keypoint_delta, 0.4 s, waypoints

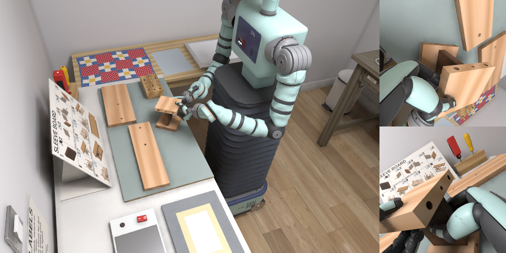R -53 928 1025, -27 22 -94, -96 0 27, 12, tips 13 25 104, 18 49 106, 2 50 105. L -17 878 1015, -68 -8 73, 13 -99 1, 13, tips 13 -26 104, 16 -52 106, 3 -51 105. Base. Camera 1867, 3 70 71, 100 -5 0

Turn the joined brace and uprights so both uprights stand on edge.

R498500500493501503515500496t504532484i499476488m501489494 L505501496500494499498506499t500504500i500497500m500497500 B500500500
